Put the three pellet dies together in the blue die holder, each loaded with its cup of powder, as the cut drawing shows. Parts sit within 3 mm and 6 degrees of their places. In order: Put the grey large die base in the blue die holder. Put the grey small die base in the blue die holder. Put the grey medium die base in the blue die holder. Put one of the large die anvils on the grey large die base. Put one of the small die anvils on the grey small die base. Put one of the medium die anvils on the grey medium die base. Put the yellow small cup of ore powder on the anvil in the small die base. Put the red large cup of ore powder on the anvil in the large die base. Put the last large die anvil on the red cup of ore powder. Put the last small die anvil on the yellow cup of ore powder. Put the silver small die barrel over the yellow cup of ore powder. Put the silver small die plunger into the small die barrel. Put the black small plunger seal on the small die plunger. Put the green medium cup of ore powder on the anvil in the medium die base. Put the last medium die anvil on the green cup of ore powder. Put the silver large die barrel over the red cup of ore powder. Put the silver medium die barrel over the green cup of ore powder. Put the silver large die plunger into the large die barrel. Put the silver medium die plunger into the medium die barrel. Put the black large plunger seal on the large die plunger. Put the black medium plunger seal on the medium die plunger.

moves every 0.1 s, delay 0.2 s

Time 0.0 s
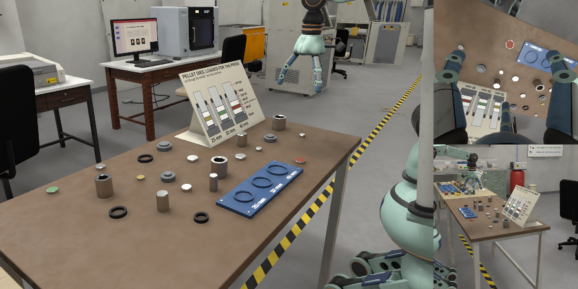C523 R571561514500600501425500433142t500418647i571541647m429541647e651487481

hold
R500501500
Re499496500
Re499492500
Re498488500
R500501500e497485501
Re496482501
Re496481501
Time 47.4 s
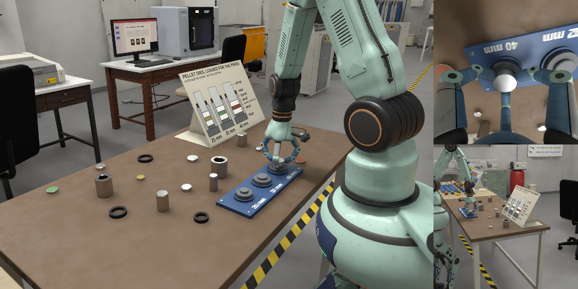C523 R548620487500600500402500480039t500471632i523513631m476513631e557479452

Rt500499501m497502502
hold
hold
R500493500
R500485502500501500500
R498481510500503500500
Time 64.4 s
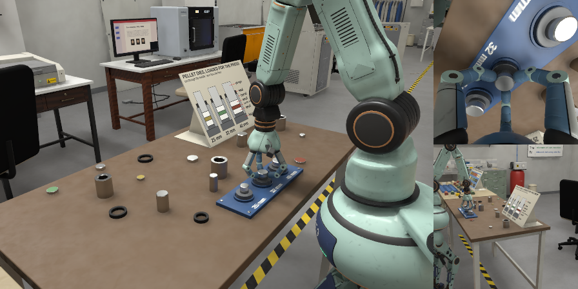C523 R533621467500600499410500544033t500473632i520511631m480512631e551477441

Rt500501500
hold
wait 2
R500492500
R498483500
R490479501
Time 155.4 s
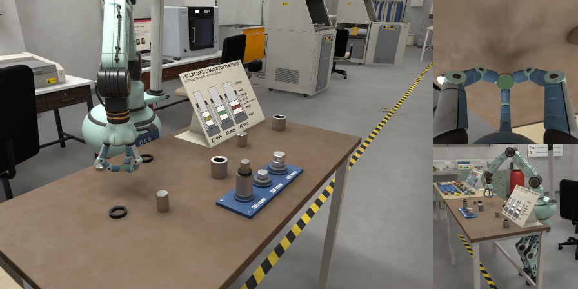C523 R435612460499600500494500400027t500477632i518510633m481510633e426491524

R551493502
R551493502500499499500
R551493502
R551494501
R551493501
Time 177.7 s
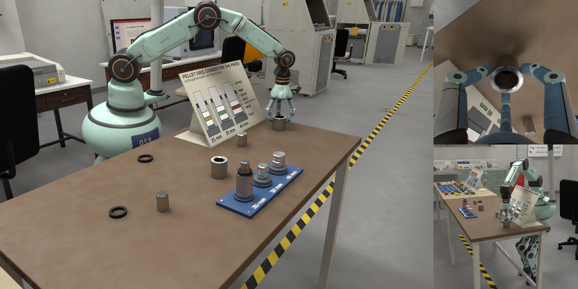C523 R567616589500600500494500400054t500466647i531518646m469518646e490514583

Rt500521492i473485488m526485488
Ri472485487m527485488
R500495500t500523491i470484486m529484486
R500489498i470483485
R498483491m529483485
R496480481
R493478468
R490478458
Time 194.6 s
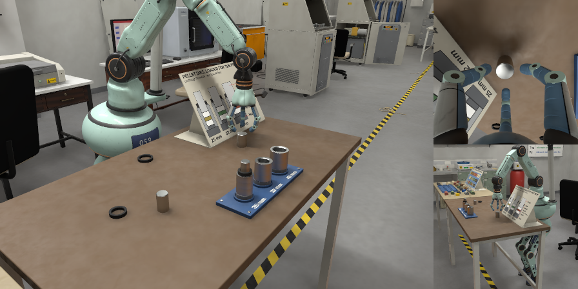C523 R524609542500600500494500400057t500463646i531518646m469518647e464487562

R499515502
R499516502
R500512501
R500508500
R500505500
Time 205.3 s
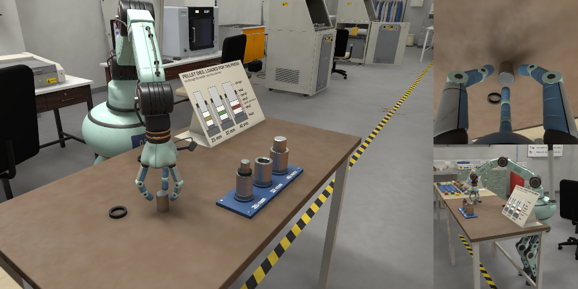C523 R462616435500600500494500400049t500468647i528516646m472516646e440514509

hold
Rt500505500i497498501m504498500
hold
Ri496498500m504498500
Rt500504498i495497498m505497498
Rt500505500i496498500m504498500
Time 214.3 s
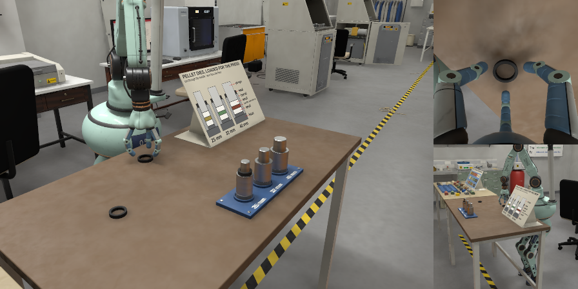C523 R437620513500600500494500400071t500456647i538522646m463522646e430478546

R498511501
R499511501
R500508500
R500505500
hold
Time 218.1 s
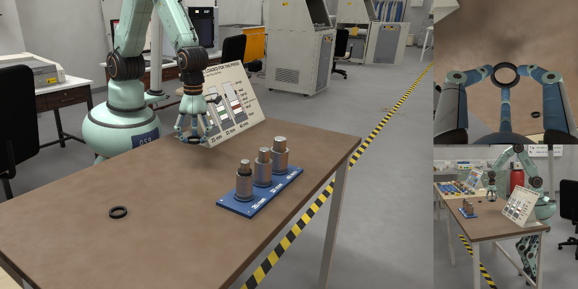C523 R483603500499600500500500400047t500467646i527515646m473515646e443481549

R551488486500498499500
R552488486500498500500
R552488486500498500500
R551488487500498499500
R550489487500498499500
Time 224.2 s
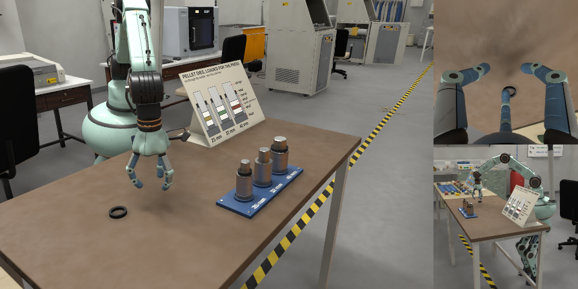C523 R454611440501600500481500402063t500461646i534519646m466520646e436505514

R465514483
R473512487
R481510491
R490506495
hold
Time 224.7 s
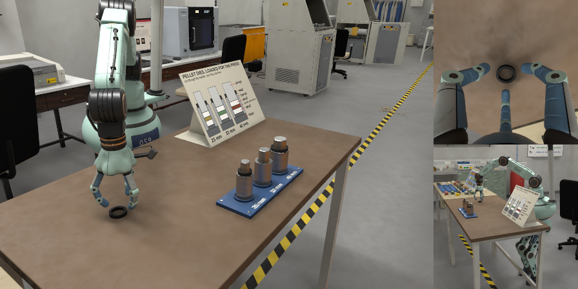C523 R435619431500600500481500402063t500461646i534519646m466520646e427512506

hold
hold
R500504501
R499508502
R499510502
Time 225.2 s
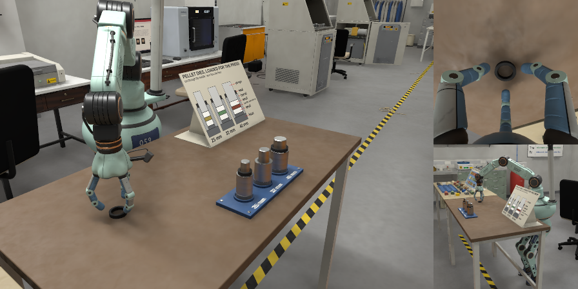C523 R434620431500600500481500402063t500461646i534519646m466520646e426514505

R499511500
R500508500
R500505500
hold
hold
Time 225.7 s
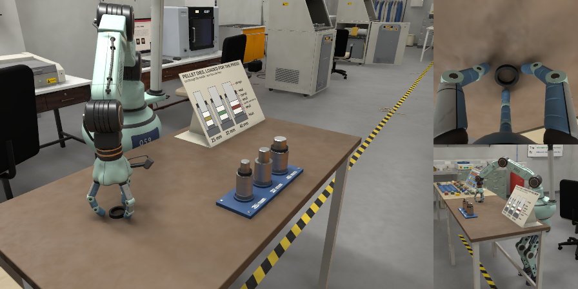C523 R433625431500600500481500402063t500461646i534519646m466520646e426516504

Rt500505500i496498500m504498500
hold
Rm504498500
Rt500503499i496498499m504498499
Rt500506499i492495498m508495498
Rt500509500i492495500m508495500
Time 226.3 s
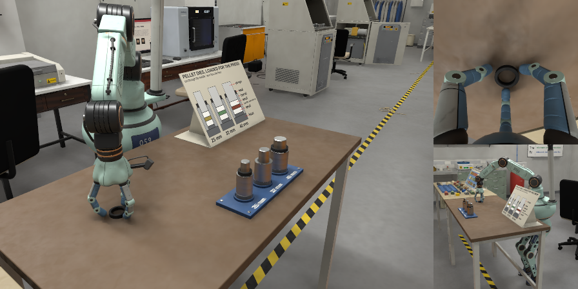C523 R433625431500600500481500402054t500465646i530517646m469518646e426516504

Rt500501500i499499500m501499500
Rt500503499i495497499m505497499
Rt500507497i490495496m510494496
hold
Rt500509497i490494496m511494496
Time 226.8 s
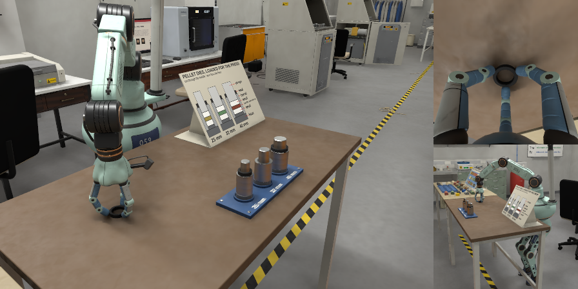C523 R433625431500600500481500402043t500470646i525514646m474515646e426516504

Rt500509498
hold
Rt500508498
hold
hold
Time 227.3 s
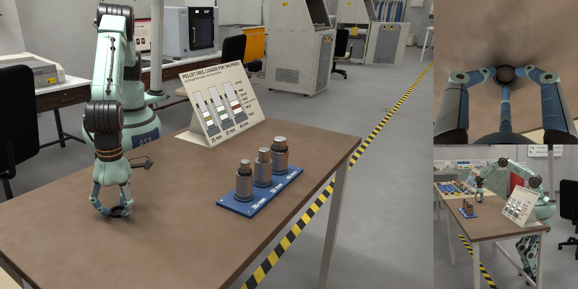C523 R433625431500600500481500402040t500472646i524513645m476514645e426516504

R500496500
R502490500
R508485502500499500500
R516482506
R527480510500499500500
R537480513500498500500
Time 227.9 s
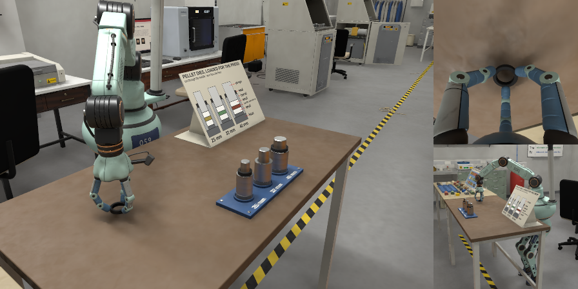C523 R435621431500600500481500402040t500472646i524513645m476514645e427514505

R542480515
R543480516500498500500
R543481515
R544482515501498500500
R544483516501498500500
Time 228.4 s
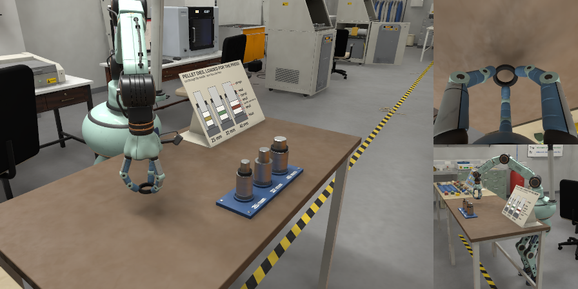C523 R454610439500600499485499401040t500472646i524513645m476514645e435506513

R544483515500498500500
R544484515500498500500
R545485516
R545485516501498500500
R545485516
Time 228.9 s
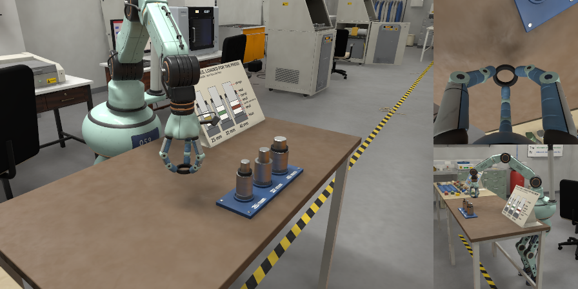C523 R479601447499600499488499401040t500472646i524513645m476514645e446504519

R545486516500498499500
R545486516500498499500
R545489516500498500500
R546493516500498500500
R542496515500498499500
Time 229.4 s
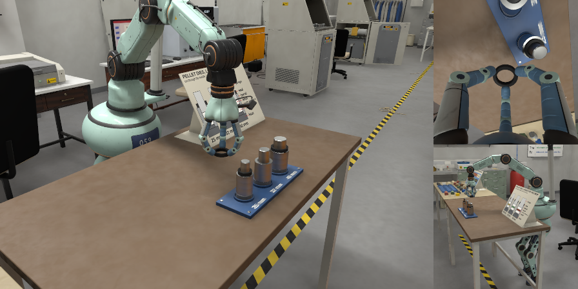C523 R504593456499600500491500400040t500472646i524513645m476514645e456506524

R537498513
R529501510500499500500
R520503508
R511502504
R504501501500499499500
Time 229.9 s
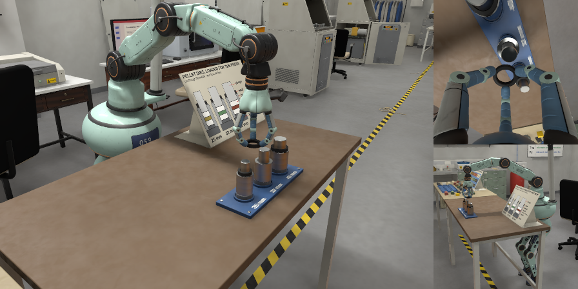C523 R524590463499600499494499400040t500472646i524513645m476514645e467516526

hold
R499500499
hold
hold
R508502502
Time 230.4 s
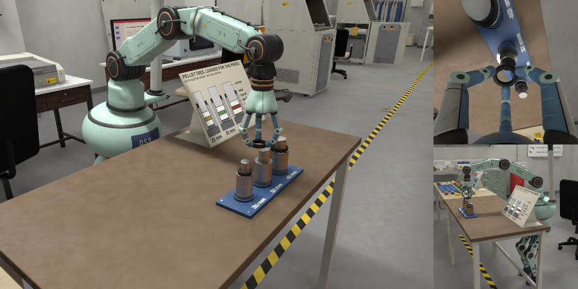C523 R528591464500600500495500400040t500472646i524513645m476514645e468517526

R514504503
R511506502
R505507501500502500500
R502505500500508500500
R500504500500514500500
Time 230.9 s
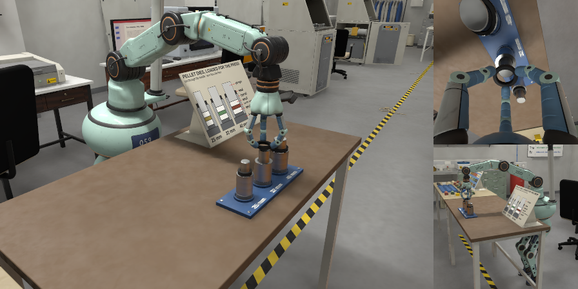C523 R532593465500600500495500400040t500472646i524513645m476514645e471521526

R500505500500517500500
R500505500500516500500
R500509500500510500500
R500514501
R500516501
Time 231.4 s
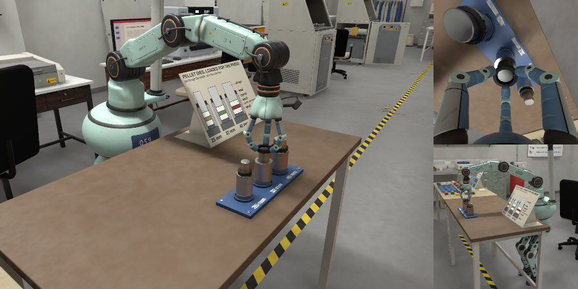C523 R532596465500600500471500404040t500472646i524513645m476514645e471523525

R500515500
R500511499
R500506500t500506498i493496498m508496498
Rt500502499i497499499m503499499
Rt500499500i501500500m499500500
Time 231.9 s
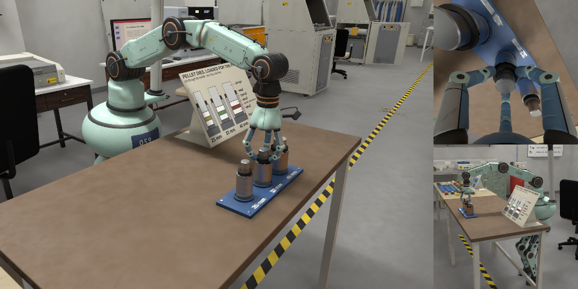C523 R532603465499600500469500405040t500472646i524513645m476514645e472525525

R500501500t500497500i503501500m497501500
Rt500495500i504502500m496502500
Rt500492500i507504500m493504500
Rt500494501i506504501m495503501
hold
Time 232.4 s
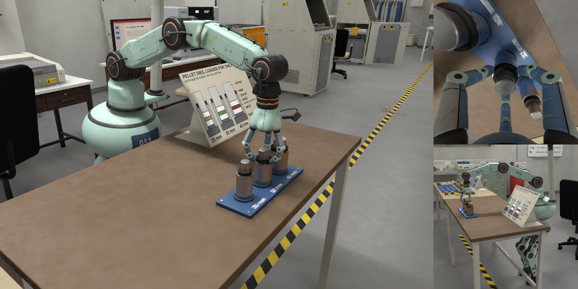C523 R532604465500600500469500405048t500467646i527515646m472516646e472525525

hold
hold
R500492500
R500484500
R499475500
R497469502
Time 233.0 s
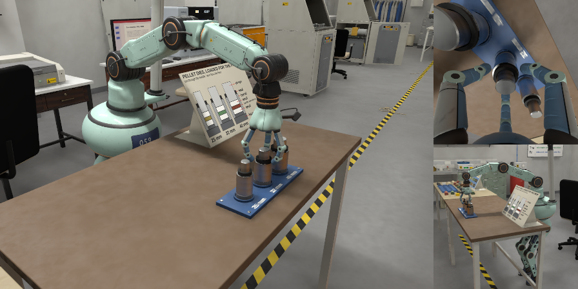C523 R532603465500600500469500405059t500462647i532518646m468518647e472524525

R490466510
R482467518
R478471521
R479477520
R483484517
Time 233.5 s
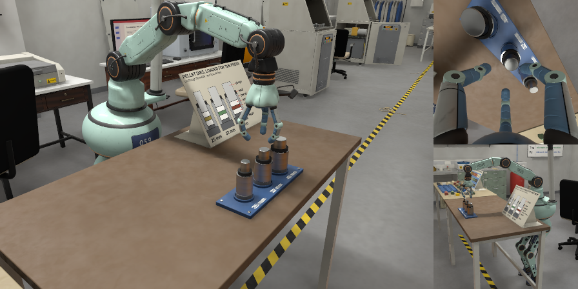C523 R529588468500600499469499405059t500462647i532518646m468518647e467511530

R487490513
R493496507
hold
hold
hold
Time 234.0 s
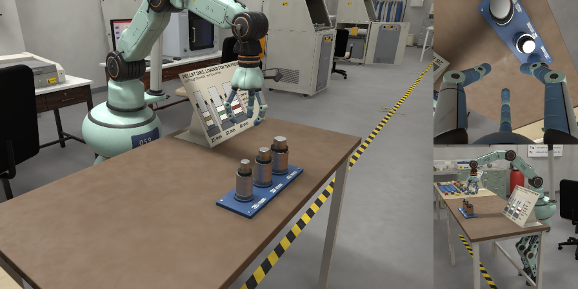C523 R520578477500600499469499405059t500462647i532518646m468518647e460497537

hold
hold
hold
hold
hold
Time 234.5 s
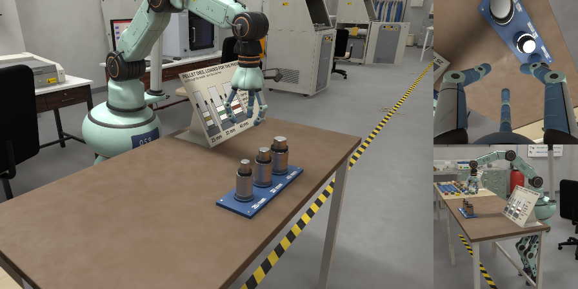C523 R520579477500600500469500405059t500462647i532518646m468518647e460498537

hold
hold
hold
hold
hold
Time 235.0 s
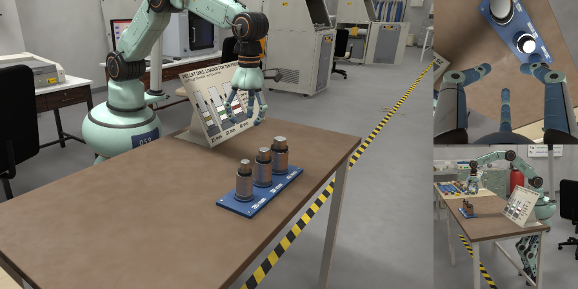C523 R520579477500600500469500405059t500462647i532518646m468518647e460498537

done
